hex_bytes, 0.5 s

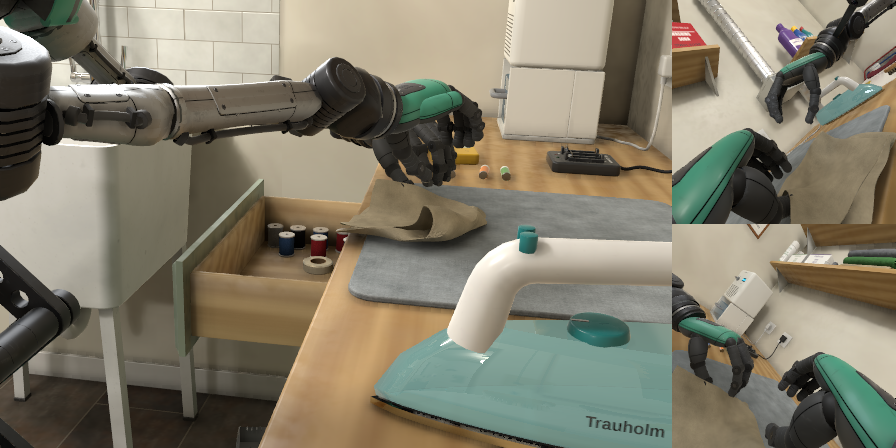R 125 186 858, 45 77 45, 55 -63 54, 42, tips 15 18 124, 21 75 125, 4 75 126, -12 76 121, -27 77 109. L 122 249 956, 40 70 -59, -38 72 59, 24, tips 15 -27 124, 21 -66 125, 4 -66 125, -12 -67 122, -28 -68 109. Camera 471, 1 31 95, 100 -3 0

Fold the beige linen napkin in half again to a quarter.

8008008008008008009098008008008008008008008008008008008008008008006E285079B800800800C01800800800800800800800800800800800800800800800
